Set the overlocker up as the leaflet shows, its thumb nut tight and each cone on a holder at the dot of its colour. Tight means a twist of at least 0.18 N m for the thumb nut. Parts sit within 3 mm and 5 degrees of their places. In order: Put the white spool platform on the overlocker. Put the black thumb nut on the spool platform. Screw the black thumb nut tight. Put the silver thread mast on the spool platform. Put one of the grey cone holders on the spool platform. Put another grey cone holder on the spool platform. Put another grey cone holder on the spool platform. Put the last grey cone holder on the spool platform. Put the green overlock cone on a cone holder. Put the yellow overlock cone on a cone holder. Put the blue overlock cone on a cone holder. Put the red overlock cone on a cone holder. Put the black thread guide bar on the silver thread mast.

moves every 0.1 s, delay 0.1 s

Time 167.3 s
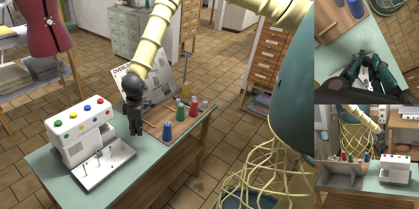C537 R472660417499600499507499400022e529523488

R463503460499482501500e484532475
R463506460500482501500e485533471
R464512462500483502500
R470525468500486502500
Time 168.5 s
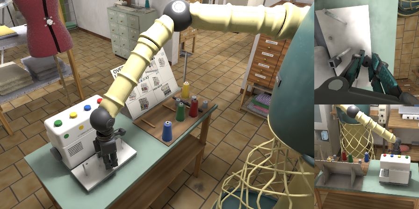C537 R450679394498600498543499410022e519554467

R501502501499500499500
R502505502498500499500
R502506501
R502506500
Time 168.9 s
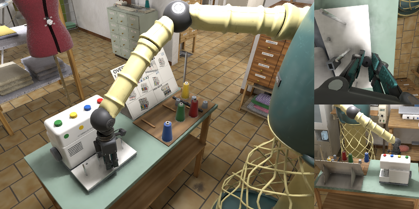C537 R450681394499600496543497410022e519555469

R501506500
R500505500
R500503500
hold
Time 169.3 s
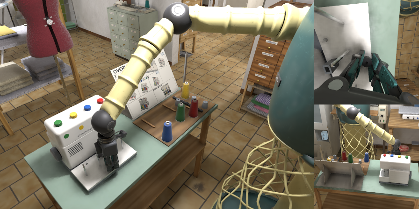C537 R450683394499600496542497410022e519557468

R500499500500499500500
hold
hold
R500500499502506500500
